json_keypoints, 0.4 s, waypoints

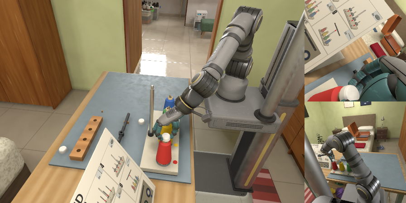R 367 409 168, 0 0 -100, 96 28 0, 23, tips 13 21 104, 17 56 105, 3 56 105. Base. Camera 373 889 662, 7 -80 -59, -99 -11 3
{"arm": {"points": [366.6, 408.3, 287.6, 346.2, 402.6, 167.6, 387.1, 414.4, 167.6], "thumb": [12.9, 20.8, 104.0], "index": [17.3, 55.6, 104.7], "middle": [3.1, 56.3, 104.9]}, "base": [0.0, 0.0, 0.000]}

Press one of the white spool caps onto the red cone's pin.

{"arm": {"points": [366.6, 408.2, 283.7, 353.8, 404.7, 163.7, 379.6, 412.2, 163.8], "thumb": [13.8, 34.9, 100.7], "index": [17.4, 48.3, 102.6], "middle": [3.5, 51.0, 103.4]}, "base": [0.3, 0.6, 0.000]}
